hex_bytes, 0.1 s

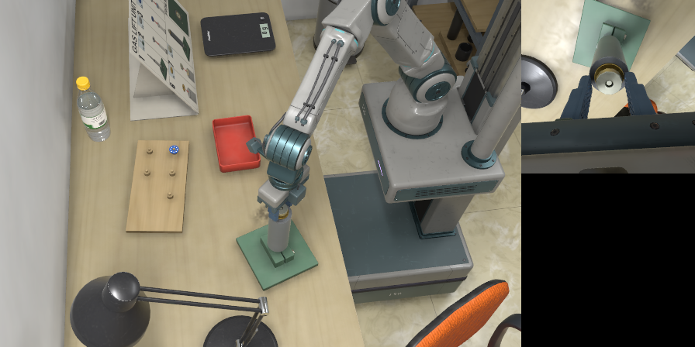R 67 1115 648, -1 100 1, 65 0 76, 38. Camera 1341, 2 83 55, 100 -2 0

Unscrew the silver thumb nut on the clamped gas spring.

8067FD7FE7F5800A9FA73
